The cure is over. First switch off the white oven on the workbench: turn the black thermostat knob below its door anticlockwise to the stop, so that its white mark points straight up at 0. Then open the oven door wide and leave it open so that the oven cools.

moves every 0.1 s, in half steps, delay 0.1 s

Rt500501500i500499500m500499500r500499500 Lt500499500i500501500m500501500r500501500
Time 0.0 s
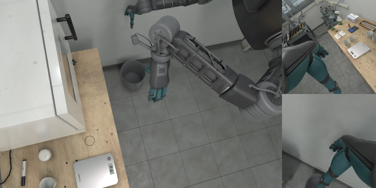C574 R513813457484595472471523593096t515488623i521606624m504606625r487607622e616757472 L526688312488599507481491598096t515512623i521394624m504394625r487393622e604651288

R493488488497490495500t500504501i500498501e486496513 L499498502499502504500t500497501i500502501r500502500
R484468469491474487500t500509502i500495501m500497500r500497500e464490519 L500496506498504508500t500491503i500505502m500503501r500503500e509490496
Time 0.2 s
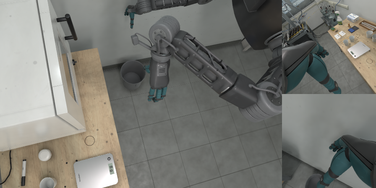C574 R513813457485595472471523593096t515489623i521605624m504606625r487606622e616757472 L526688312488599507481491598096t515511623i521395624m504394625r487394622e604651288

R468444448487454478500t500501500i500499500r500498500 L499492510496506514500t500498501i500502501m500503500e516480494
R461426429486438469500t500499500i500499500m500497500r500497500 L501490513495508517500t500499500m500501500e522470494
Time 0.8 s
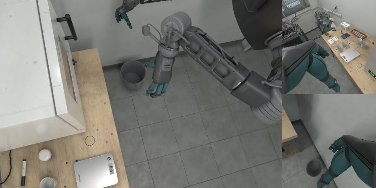C574 R505792437530590467432544559095t515492624i521601625m504602625r488602622e595750473 L525685316471596505491492599089t515503626i521400626m504397625r488399622e609644286

R468418419509420488500t500504501i500496501m500499500r500497500 L502486517497510520500t500503499i500502500m500504500r500502500
R472418420512418493500t500511502i500492501m500496500r500497500 L499486518497510520500m500499500r500503500
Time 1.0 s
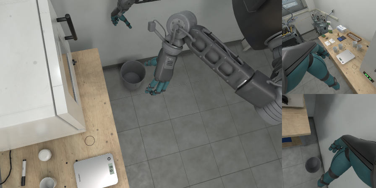C574 R501782427544588483418547534092t515493624i521599625m504601625r488601622e581742468 L525683318463593504496494600082t515498627i521402626m504400625r488401622e612642285

R478422421513418499500t500505501i500497501m500499500 L499484518496510522500t500499500i500502500m500501500
R481424424514418504500t500512501i500493501m500496500r500497500 L499484520496510522500t500500499i500502499m500504500r500503500
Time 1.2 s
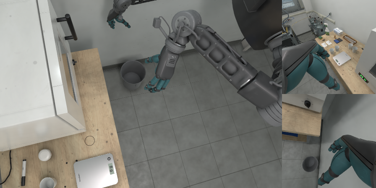C574 R499776422547588496413547517083t515499626i521595626m504599625r488599622e577739466 L525682320458591504499495600087t515503625i521403626m504399626r488402622e613642284

R484426427514420508500t500498500i500499500m500498500 L499484518496508522500m500504500r500503500
R486426430515420512500t500509501i500493500m500495500r500497500 L499484520499510520500i500502499m500505500r500503500
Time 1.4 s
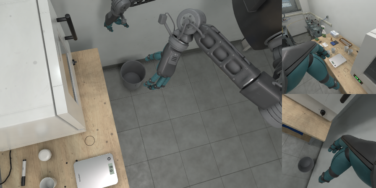C574 R497766414542589518411544489076t515504626i521592626m504597625r488597622e569732461 L524679322450586505503497600081t515500625i521405626m504403625r488404621e615642283

R489428433515420514500t500496499i500503499m500499500 L498482522499510520500t500499499i500503500m500505500r500503500
R492432436514420516500t500510500i500497500m500496500r500497500 L498480522499510520500t500496501m500501500r500503500
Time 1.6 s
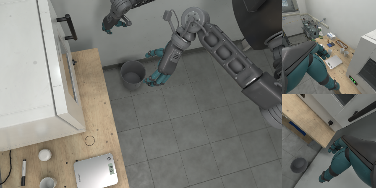C574 R495761409534589530414542472073t515505627i521590626m504596625r488596622e567730459 L524678324445584506506497600081t515501625i521406625m504404625r488406621e615642282

R493434440512420518500t500493498i500503499m500498500 L498476522498510522500t500486501i500508501m500503500e512492495
R497436443512422518500t500496498i500500499m500497500r500497500 L498474524500510523500t500495500i500503500r500503500e512492495
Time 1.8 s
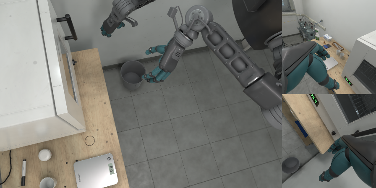C574 R494752402514589544425539446070t515507626i521590626m504594625r488594622e563725457 L523675327438578508510499599074t515496625i521409626m504406626r488408621e617641281

R498436448511422520500t500495498m500498500 L497474526501510521500t500490500i500506500m500505500e509494496
R500436448511420520500t500502500i500497500m500497500r500497500 L495474526501512519500t500504499i500499500m500501500r500504500e507498498
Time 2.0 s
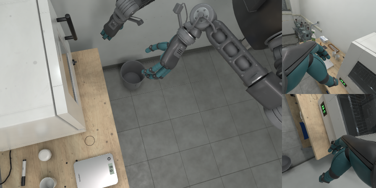C574 R493746396496587549440537429075t515502625i521592625m504593625r488593622e562722456 L523672329433573510514499599066t515492625i521412626m504409625r488410621e618641281

R500438452511420520500t500513501i500491501m500494500 L496472524501512519500t500494500i500505500m500504500
R500440454509420519500t500506500i500496500m500498500r500497500 L495470526502510517500t500504499i500499500m500500499r500503500
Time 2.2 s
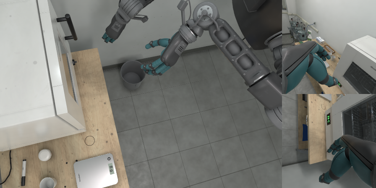C574 R492741393481585549454536419072t515503625i521590625m504591625r488591622e561721456 L522670331430570512517500598065t515492625i521412626m504409625r488411621e618641281

R499442458509422519500t500510500i500494500m500498500 L495470526502510515500t500494500i500503500m500503500r500502500
R498444460512422518500t500496499i500502500m500499500 L497470526503510513500t500503499i500499499m500501500r500503500
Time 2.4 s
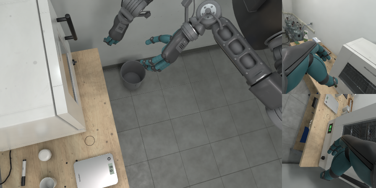C574 R491735388462582544476537410062t515510625i521585626m504589625r488590622e559719457 L522667334426566515520501598063t515491625i521414626m504411625r488413621e618640281

R500444461514420518500i500502500r500498500 L496470522503510513500t500493499i500504499m500503500
R502444461514420518500t500496500i500501500m500498500r500497500 L496468524503510511500t500500499m500505500r500503500
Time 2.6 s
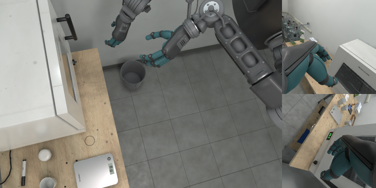C574 R491729383446577535498540408062t515510625i521585626m504588625r488589622e558716458 L522664336424562518524501597061t515490625i521415625m504412625r488414621e619640281

R501444465514420516500m500498500 L494468523504510509500t500499500i500503500m500505500r500503500
R499446466516422517500t500501500m500499500 L494468523504510507500t500497500i500503500m500501500r500504500e503490503
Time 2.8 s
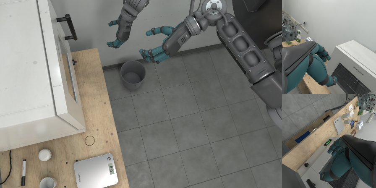C574 R490723379434572521520545413064t515507625i521586625m504587625r488587622e556713458 L521660339422559522527501596056t515487624i521417625m504415625r488416621e619640281

R498452470517428515500t500503500i500499500r500498500 L494472521502510507500t500488499i500507500m500501500
R498460477515440512500t501513499i500494500m500497500 L497476518503508505500t499500500i500501500
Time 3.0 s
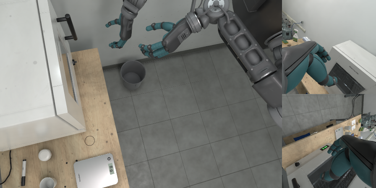C574 R490717375426567506540552424063t515508625i521586626m504586625r488586622e554709458 L520657341421557525531500595053t515486624i521419625m504416625r488418621e619639281

R498474483511460507500t500504500i500497500m500498500 L499486510t500494500i500505500m500505500
Rt500513499i500492500m500494500 L499492504t500506501i500498500m500503500
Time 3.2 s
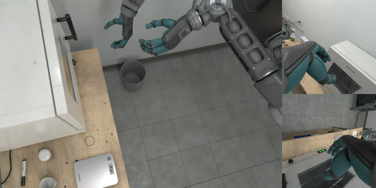C574 R490714373423564495551557436054t516514624i521583626m504585625r488585622e553706457 L520655343421555527533500594048t515482624i521421625m504417625r488419621e619639281

R501498498t499494500i500502500m499500500 L499498502
Ri500503500m500501500 Lt500505500
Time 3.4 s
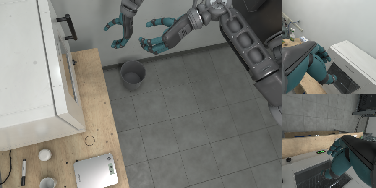C574 R490713372423564493554558439047t515518624i521579626m504582625r488585622e553704456 L520654343421555528533500594049t515485625i521421625m504419625r488419621e619638282

Rt500491500
hold
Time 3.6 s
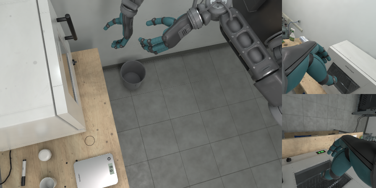C574 R490713372423564493554558438058t515511624i521583626m504584625r488585622e553704456 L520654343421555528533500594051t515486624i521420625m504419625r488419621e619638282

hold
Re510522480
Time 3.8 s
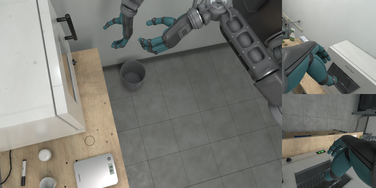C574 R490713372423564493554558438059t515510624i521584626m504584625r488585622e553704456 L520654343421555528533500594052t515487624i521420625m504419625r488419621e619638282

Re519542460
Re527550445
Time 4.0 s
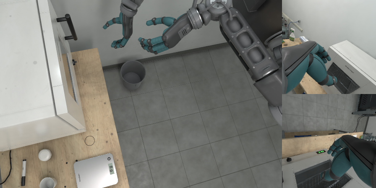C574 R490713372423564493554558438059t515510624i521584626m504584625r488585622e553705455 L520654344421555528533500594052t515487624i521420625m504419625r488419621e619638282

Re530544444
Re530538442
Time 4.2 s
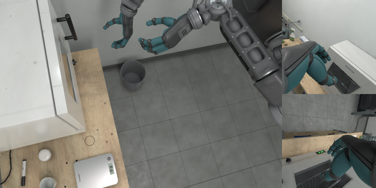C574 R490713372423564492554557438059t515510624i521584626m504584625r488585622e557713447 L520654343421555528533500594052t515487624i521420625m504419625r488419621e619638282

Re533534440
R500500500e533528439
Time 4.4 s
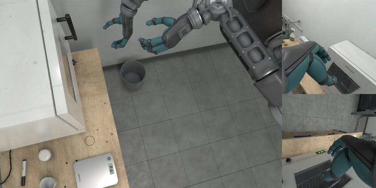C574 R490713372423564492554557438059t515510624i521584626m504584625r488585622e560716441 L520654343421555528533500594052t515487624i521420625m504419625r488419621e619638282

Re532520444
hold
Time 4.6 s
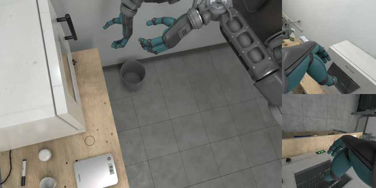C574 R490713372423564492554557438059t515510624i521584626m504584625r488585622e562718438 L520654343421555528533500594052t515487624i521420625m504419625r488419621e619638282

hold
hold
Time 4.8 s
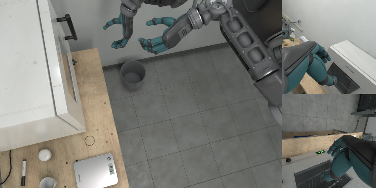C574 R490713372423564492554557438059t515510624i521584626m504584625r488585622e564719434 L520654343421555528533500594052t515487624i521420625m504419625r488419621e619638282

B504500498
R500500500 B515500490
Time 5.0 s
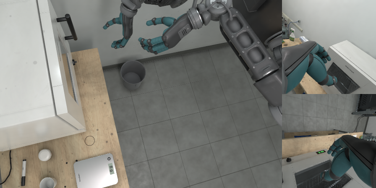C574 R490713372423564493554558438059t515510624i521584626m504584625r488585622e564719434 L520654343421555528533500594052t515487624i521420625m504419625r488419621e619638282

B532500480
B546501471
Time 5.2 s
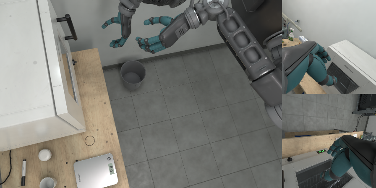C574 R486713374423564494553558437059t515510624i521584626m504584625r488585622e563719435 L516655345422555529535500594052t515487624i521420625m504419625r488419621e616638281

B551501469
B546502472
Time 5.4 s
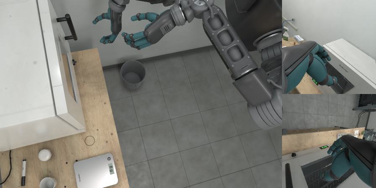C574 R472713379423564498549558435059t515510624i521584626m504584625r488585622e551719437 L501654349423555533539500592052t515487624i521420625m504419625r488419621e595638280

B532502480
R502502499 B515502490
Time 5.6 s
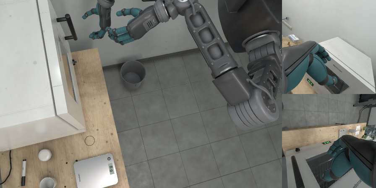C574 R465713383423564500547558433059t515510624i521584626m504584625r488585622e548719437 L493654351424555535542500591052t515487624i521420625m504419625r488419621e588638280

hold
hold
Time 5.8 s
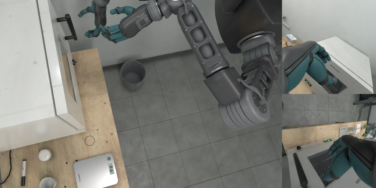C574 R463713384423564501547558433059t515510624i521584626m504584625r488585622e544719438 L490654352425555536543500590052t515487624i521420625m504419625r488419621e582638280

hold
hold
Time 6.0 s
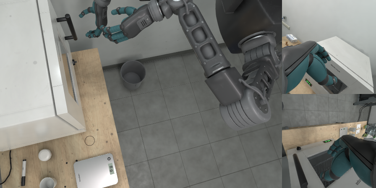C574 R464713383423564501547558433059t515510624i521584626m504584625r488585622e545719438 L491654352425555536543500590052t515487624i521420625m504419625r488419621e583638280

hold
hold
hold
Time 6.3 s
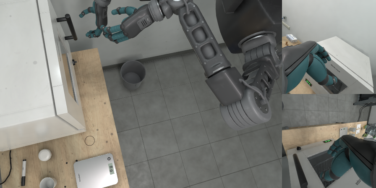C574 R464713383423564501547558433059t515510624i521584626m504584625r488585622e545719438 L491654352425555536543500590052t515487624i521420625m504419625r488419621e583638280

R500504500 L500504500
R500512500e500512500 L500512500e500512500
R500522500e500522500 L500522500e500522500
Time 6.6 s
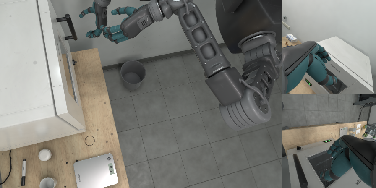C574 R464713383423564501547558433059t515510624i521584626m504584625r488585622e545719438 L491655352425555536543500590052t515487624i521420625m504419625r488419621e583638280

R500530500e498532499 L500530500e500532500
R500536500e498538499 L500536500e500538500
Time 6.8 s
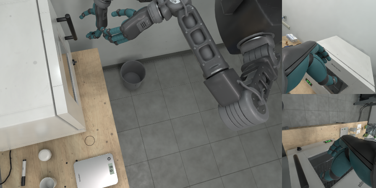C574 R464716383423564501547558433059t515510624i521584626m504584625r488585622e545721438 L491657352425555536543500590052t515487624i521420625m504419625r488419621e583641280

R500544500e500546500 L500546500e500546500
R500552500e502550501 L500552500e500550500
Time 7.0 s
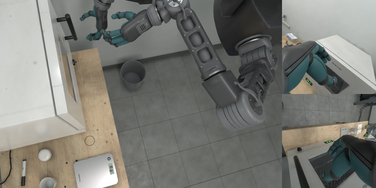C574 R464720383423564501547558433059t515510624i521584626m504584625r488585622e545725438 L491661352425555536543500590052t515487624i521420625m504419625r488419621e583644280

R500558500e504554501 L500558500e499552498
R500556500e503552503 L500556500e499550498
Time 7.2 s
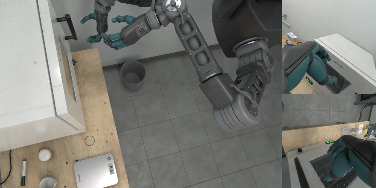C574 R464725383423564501547558433059t515510624i521584626m504584625r488585622e545730438 L491667352425555536543500590052t515487624i521420625m504419625r488419621e583649280

R500550500e501548502 L500550500e498546499
R500544500e500544500 L500544500e500544500
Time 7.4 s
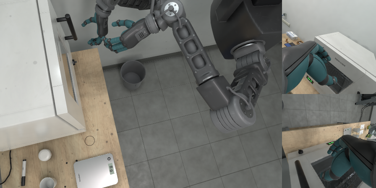C574 R464732383423564501547558433059t515510624i521584626m504584625r488585622e545737438 L491674352425555536543500590052t515487624i521420625m504419625r488419621e583657280

R500544500e500544500 L500544500e500544500
R500542500e500544500 L500542500e500544500
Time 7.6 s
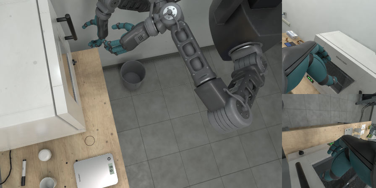C574 R464737383423564501547558433059t515510624i521584626m504584625r488585622e545742438 L491678352425555536543500590052t515487624i521420625m504419625r488419621e583661280

R500544500e500544500 L500544500e500544500
R500542500e500544500 L500542500e500544500
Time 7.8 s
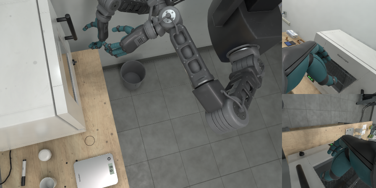C574 R464740383423564501547558433059t515510624i521584626m504584625r488585622e545744438 L491681352425555536543500590052t515487624i521420625m504419625r488419621e583663280

R500542500e500544500 L500542500e500544500
R500544500e500544500 L500544500e500544500
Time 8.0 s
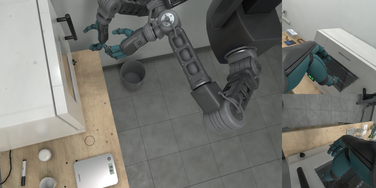C574 R464744383423564501547558433059t515510624i521584626m504584625r488585622e545748438 L491686352425555536543500590052t515487624i521420625m504419625r488419621e582668280

R500544500e500544500 L500546500e500544500
R500544500e500544500 L500544500e500544500
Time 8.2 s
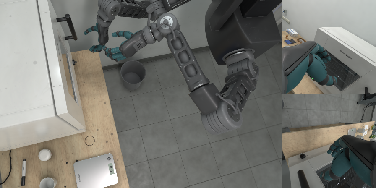C574 R464750383423564501547558433059t515510624i521584626m504584625r488585622e545755438 L491691352425555536543500590052t515487624i521420625m504419625r488419621e582674280

R500542500e498542499 L500542500e500544500
R500546500e500544500 L500544500e500544500
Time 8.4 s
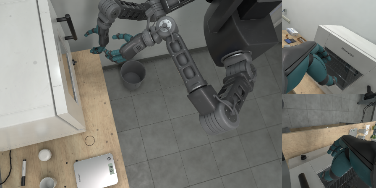C574 R464754383423564501547558433059t515510624i521584626m504584625r488585622e545759438 L491696352425555536543500590052t515487624i521420625m504419625r488419621e582679280

R500544500e500544500 L500544500e500544500
R500542500e500544500 L500544500e500544500
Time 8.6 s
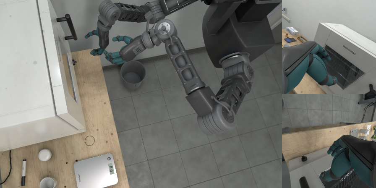C574 R464758383423564501547558433059t515510624i521584626m504584625r488585622e545762438 L491699352425555536543500590052t515487624i521420625m504419625r488419621e582681280

R500542500e500544500 L500544500e500544500
R500544500e500544500 L500542500e500542500
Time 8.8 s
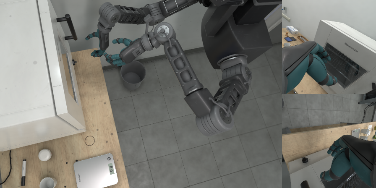C574 R464762383423564501547558433059t515510624i521584626m504584625r488585622e545766438 L491703352425555536543500590052t515487624i521420625m504419625r488419621e582685280

R500546500e500544500 L500544500e500542500
R500542500e500542500 L500540500e500542500
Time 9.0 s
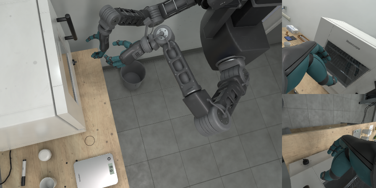C574 R464766383423564501547558433059t515510624i521584626m504584625r488585622e545771438 L491708352425555536543500590052t515487624i521420625m504419625r488419621e582690280

R500542500e500542500 L500542500e500542500
R500540500e500542500 L500542500e500542500
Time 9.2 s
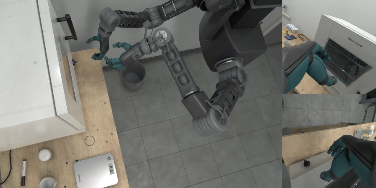C574 R464771383423564501547558433059t515510624i521584626m504584625r488585622e545775438 L491712352425555536543500590052t515487624i521420625m504419625r488419621e583694280

R500542500e500542500 L500542500e500542500
R500542500e500542500 L500542500e500542500
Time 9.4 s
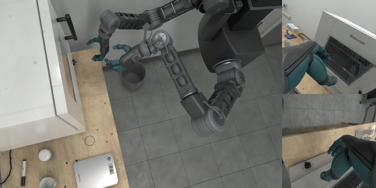C574 R464776383423564501547558433059t515510624i521584626m504584625r488585622e545781438 L491717352425555536543500590052t515487624i521420625m504419625r488419621e583700280

R500542500e500542500 L500542500e500542500
R500542500e500542500 L500544500e500542500
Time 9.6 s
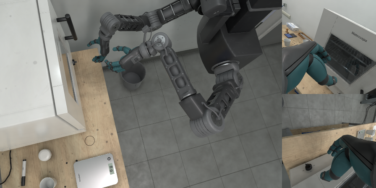C574 R464779383423564501547558433059t515510624i521584626m504584625r488585622e545783438 L491721352425555536543500590052t515487624i521420625m504419625r488419621e583702280

R500540500e500542500 L500540500e500542500
R500540500e498542499 L500540500e500542500
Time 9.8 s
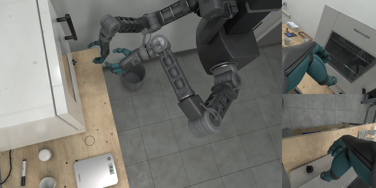C574 R464783383423564501547558433059t515510624i521584626m504584625r488585622e545787438 L491725352425555536543500590052t515487624i521420625m504419625r488419621e583707280

R500536500e499540498 L500536500e502542501
R500530500e497536497 L500530500e501538502
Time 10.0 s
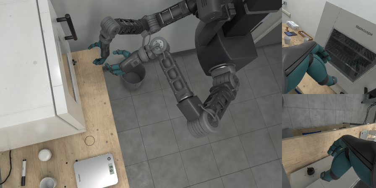C574 R464788383423564501547558433059t515510624i521584626m504584625r488585622e545794438 L491730352425555536543500590052t515487624i521420625m504419625r488419621e583713280

R500522500e496526499 L500522500e502526501
R500514500e498514499 L500512500e502514501
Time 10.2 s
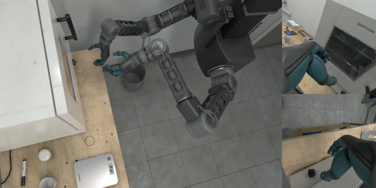C574 R464790383423564501547558433059t515510624i521584626m504584625r488585622e545795438 L491732352425555536543500590052t515487624i521420625m504419625r488419621e583715280

hold
L500502500
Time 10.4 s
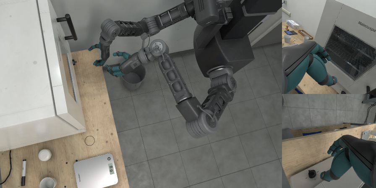C574 R464791383423564501547558433059t515510624i521584626m504584625r488585622e545797438 L491732352425555536543500590052t515487624i521420625m504419625r488419621e583717280

hold
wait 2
R493514502491498510500e506520522 L483494518
